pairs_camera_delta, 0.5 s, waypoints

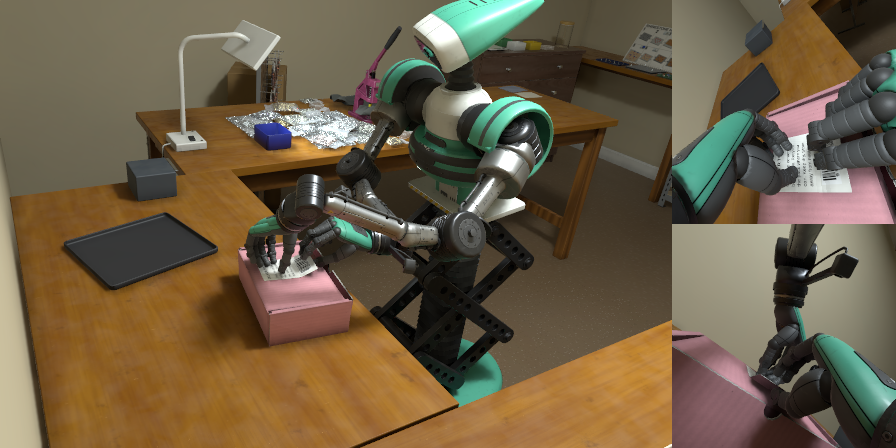R -56 69 1192, -86 51 0, -41 -70 -59, 14, tips 15 31 124, 23 61 126, 6 60 125, -10 40 66, -22 39 59. L -121 80 1176, -9 88 46, 67 39 -63, 21, tips 15 -29 125, 21 -65 126, 4 -65 125, -12 -65 122, -27 -67 109. Base. Camera 1525, 8 -89 -46

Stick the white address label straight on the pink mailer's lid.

R: position x=-1 y=+1 z=+0 rotation rx=+0.1 ry=+0.0 rz=+0.0 grip=-1 thumb thumb_x=+0 thumb_y=+1 thumb_z=+0 index index_x=+0 index_y=+0 index_z=+0 middle middle_x=+0 middle_y=+0 middle_z=+0 ring ring_x=+0 ring_y=+1 ring_z=+0 little little_x=+0 little_y=+0 little_z=+0 | L: position x=-1 y=+7 z=+3 rotation rx=+0.4 ry=+0.0 rz=+0.0 grip=+1 thumb thumb_x=+0 thumb_y=+0 thumb_z=+0 index index_x=+0 index_y=+0 index_z=+0 ring ring_x=+0 ring_y=+0 ring_z=+0 little little_x=+0 little_y=+0 little_z=+0 | base forward=+0 left=+0 turn_left=+0.0
